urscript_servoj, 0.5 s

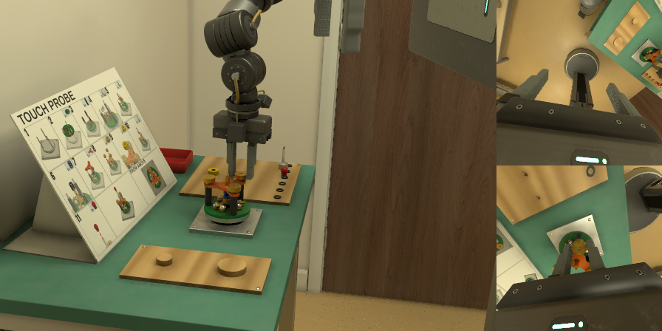R joints 71 52 -103 114 -68 -22 88, 396 -337 94, 0 0 -100, -87 48 0, 28. L joints 128 22 -97 132 -70 31 -156, 365 128 452, 0 0 -100, 0 -100 0, 110. Torso joints 929. Camera 638 967 592, -18 -92 -34, -98 18 3
servoj([1.2367, 0.9040, -1.7952, 1.9834, -1.1933, -0.3811, 1.5360]) # right
rq_move(189) # right
servoj([2.2362, 0.3778, -1.6848, 2.3120, -1.2292, 0.5415, -2.7177]) # left
rq_move(0) # left
set_torso([0.929])

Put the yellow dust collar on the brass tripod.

servoj([1.2699, 0.9173, -1.7834, 2.0212, -1.2324, -0.3588, 1.5811]) # right
rq_move(176) # right
servoj([2.2364, 0.3783, -1.6844, 2.3135, -1.2288, 0.5413, -2.7166]) # left
